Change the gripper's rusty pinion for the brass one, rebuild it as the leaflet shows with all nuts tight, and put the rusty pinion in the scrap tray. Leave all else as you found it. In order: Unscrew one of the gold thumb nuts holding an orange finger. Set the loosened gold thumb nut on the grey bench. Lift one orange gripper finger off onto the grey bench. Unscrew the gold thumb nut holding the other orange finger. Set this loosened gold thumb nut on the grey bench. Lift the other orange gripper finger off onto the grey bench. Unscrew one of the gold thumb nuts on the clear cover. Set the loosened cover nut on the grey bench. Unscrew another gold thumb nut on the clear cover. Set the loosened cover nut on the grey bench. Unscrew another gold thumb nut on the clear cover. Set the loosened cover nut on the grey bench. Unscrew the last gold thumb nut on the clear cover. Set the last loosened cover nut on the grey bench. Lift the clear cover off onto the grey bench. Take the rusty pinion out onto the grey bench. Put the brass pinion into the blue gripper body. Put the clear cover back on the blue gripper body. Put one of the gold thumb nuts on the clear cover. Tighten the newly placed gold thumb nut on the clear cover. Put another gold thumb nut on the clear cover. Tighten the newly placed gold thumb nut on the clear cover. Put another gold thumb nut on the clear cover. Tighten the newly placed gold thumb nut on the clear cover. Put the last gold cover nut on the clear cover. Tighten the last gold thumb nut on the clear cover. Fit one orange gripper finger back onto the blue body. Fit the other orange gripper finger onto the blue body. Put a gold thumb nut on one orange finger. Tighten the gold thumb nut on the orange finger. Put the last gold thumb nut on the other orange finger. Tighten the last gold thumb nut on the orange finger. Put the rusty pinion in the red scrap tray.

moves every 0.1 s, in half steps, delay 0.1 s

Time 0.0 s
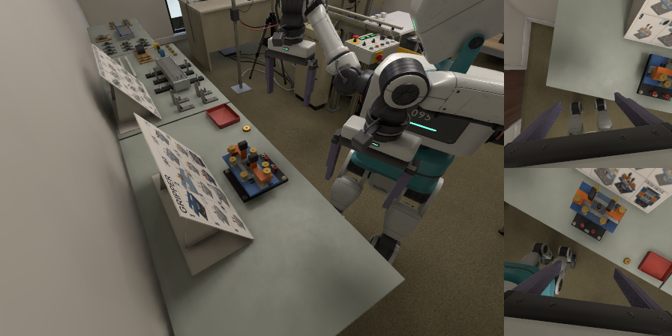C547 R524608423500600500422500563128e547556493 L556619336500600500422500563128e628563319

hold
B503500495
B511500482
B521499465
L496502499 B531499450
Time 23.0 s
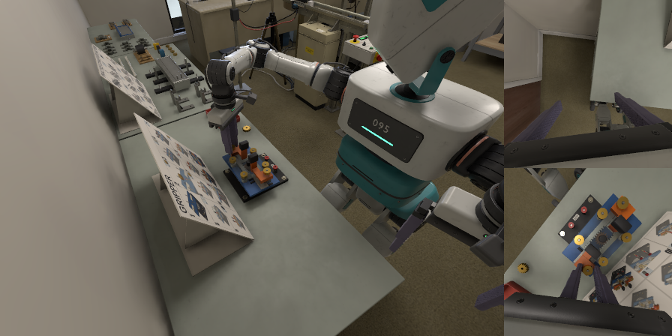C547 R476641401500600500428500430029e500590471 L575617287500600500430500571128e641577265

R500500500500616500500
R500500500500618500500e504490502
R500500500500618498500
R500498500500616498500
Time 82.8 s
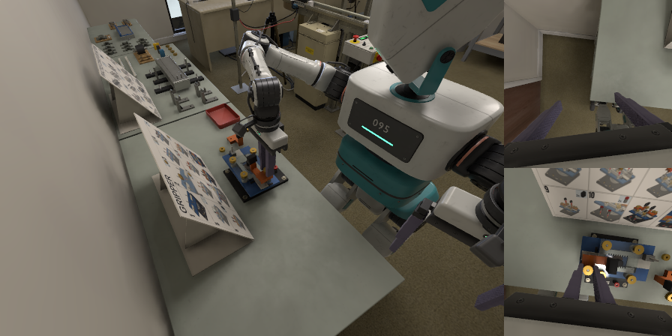C547 R504641373500600499434500575023e497578448 L575617287500600500430500571128e641577265

R498500500500388500500
R498500500500388500500e494516496
R500500500500390502500
R500500498500390502500
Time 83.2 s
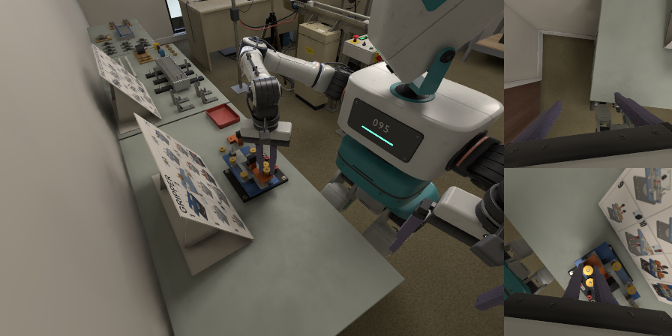C547 R504641373501600500400501501023e496582448 L575617287500600500430500571128e641577265

R500500498500388502500e496512496
R500500498500388502500
R500500500500390502500
R500500500500390500500e496512498
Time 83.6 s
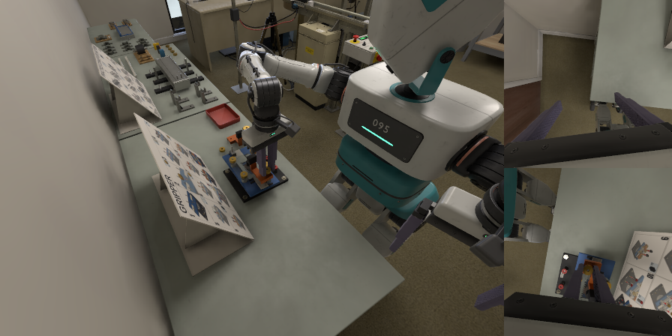C547 R504640373500600500432500426023e494585447 L575617287500600500430500571128e641577265

R500500500500390500500
R500500500500390500500
R500500500500388500500e496514498
R500500500500388500500
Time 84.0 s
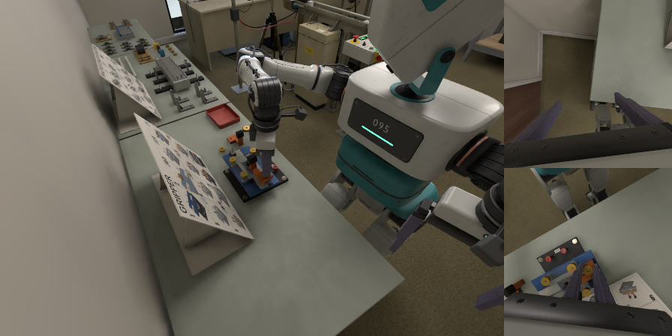C547 R504640373500600500510500401023e494588446 L575617287500600500430500571128e641577265

R500500500498390500500
R500498500500388500500e498510498
R500496500500386500500
R500494500500386500500
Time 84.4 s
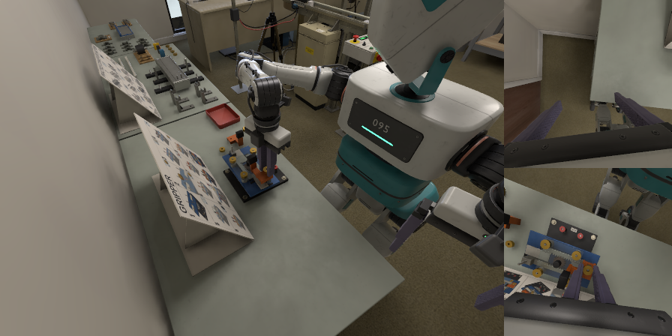C547 R504640373500600500581500442023e493591445 L575617287500600500430500571128e641577265

R500496500500394500500e498508496
R500498500500432500500
R500498500
hold
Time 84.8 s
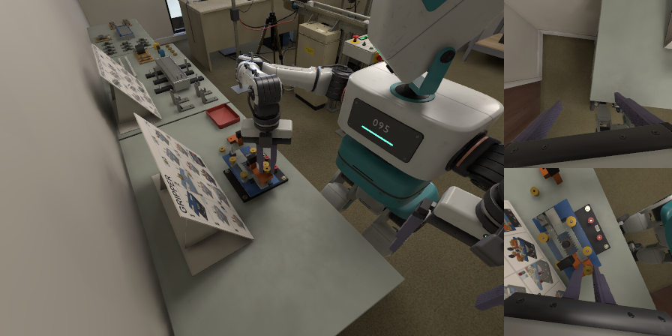C547 R504639373500600500599500490023e493592445 L575617287500600500430500571128e641577265

R500500500500500500500
hold
R500498500
R500488500
R500478500
R500472500
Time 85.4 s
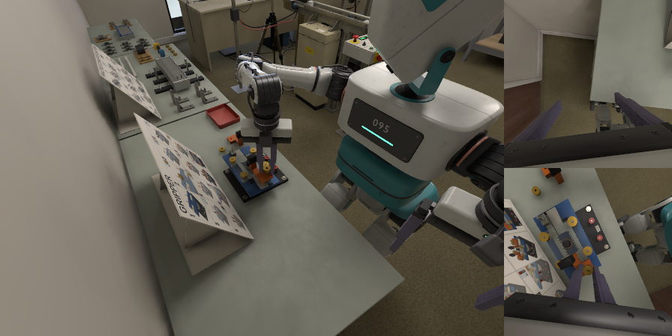C547 R504638373500600500599500490023e493591444 L575617287500600500430500571128e641577265

R502470498502506500500
R508474482502536500500e508462484
R515484466500570500500e513450476
R519498458500590500500e509466470
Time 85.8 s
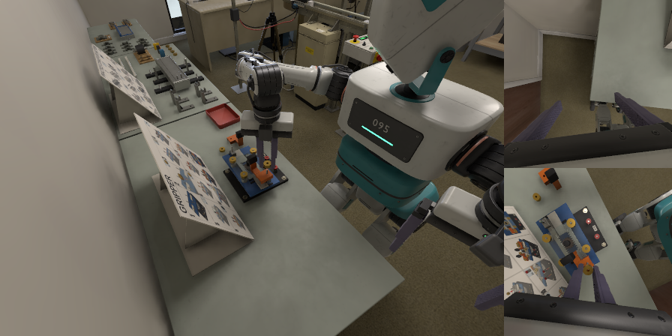C547 R505632371500600500596500471023e494584441 L575617287500600500430500571128e641577265

R521512458498598500500e507480466
R519526458498602500500e505490468
R519534460500602500500e505494468
R517538462500602500500e505494468
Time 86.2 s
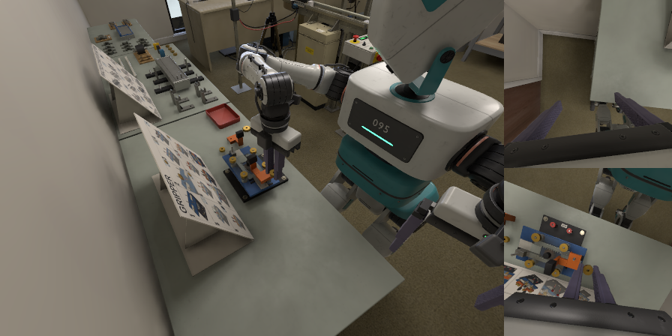C547 R510636361500600500551500414023e496581433 L575617287500600500430500571128e641577265

R517540464500602500500e505496470
R515542468500602500500e505498472
R513544470500602502500e501512472
R513546472498600502500e501514474
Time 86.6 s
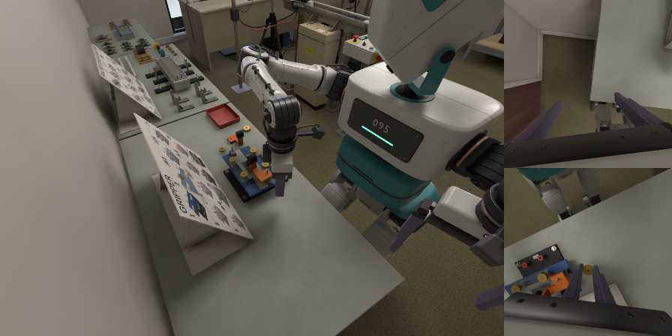C547 R514646353500600501467500406023e497581426 L575617287500600500430500571128e641577265

R513550474498600500500e503508476
R513548476500600500500e503508476
R510546478500598500500e505506474
R508538480500582500500e504504480
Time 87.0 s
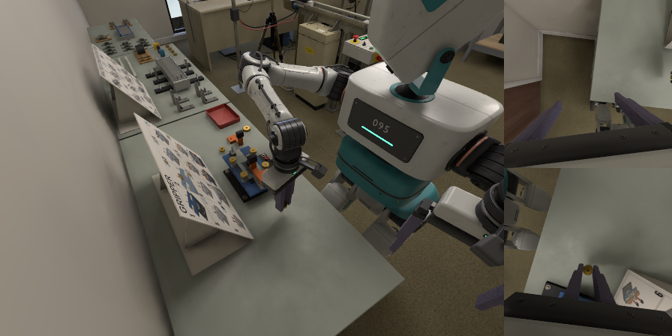C547 R516655348500600500416500446023e497583420 L575617287500600500430500571128e641577265

R506530486498560500500e502506484
R504524492498532500500e500506492
R502520498500510500500
R500516500
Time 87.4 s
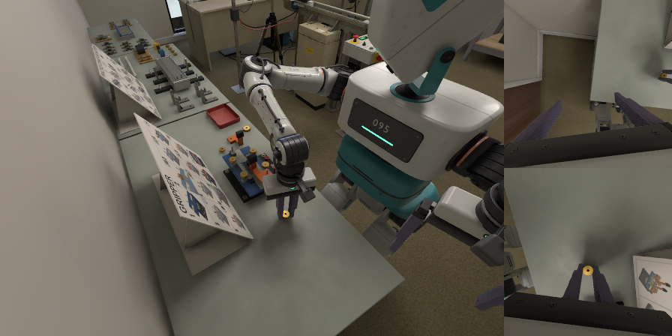C547 R517662346500600500402500481023e498584418 L575617287500600500430500571128e641577265

R500516500500500500511
hold
hold
R500500500
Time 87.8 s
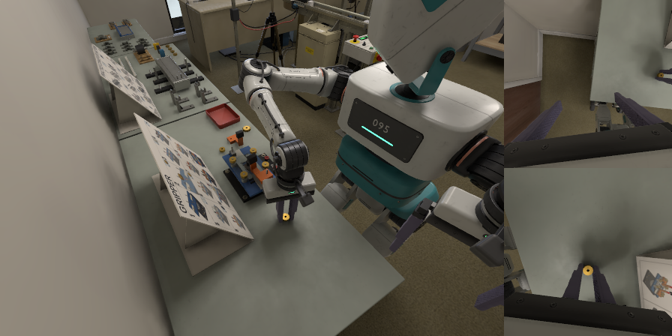C547 R517665346500600500402500481034e497585417 L575617287500600500430500571128e641577265

hold
hold
R500482502
R498460502500500500523
R494440510500494500500
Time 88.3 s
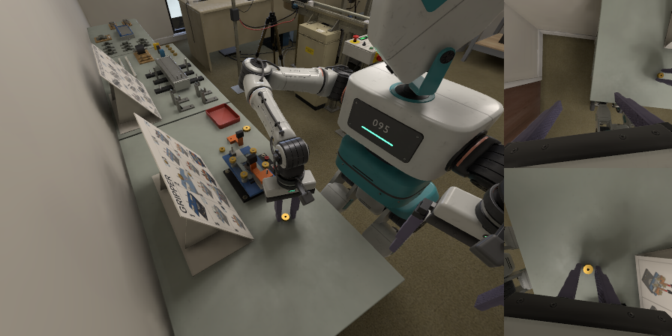C547 R517660346500600500402500481034e498584418 L575617287500600500430500571128e641577265

R490430520500486500500
R483424530500482500500e503466536
R479420538500480498500e503466542
R473426547500480498500
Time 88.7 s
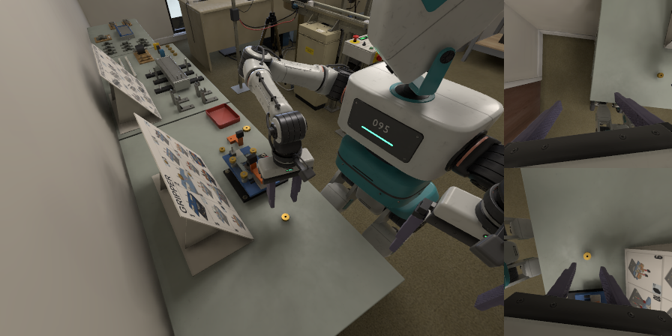C547 R514644352500600499405500468057e498577426 L575617287500600500430500571128e641577265

R467440557500482500500
R460458567502482500500
R460476569502482500500
R467496559502484500500e497510558
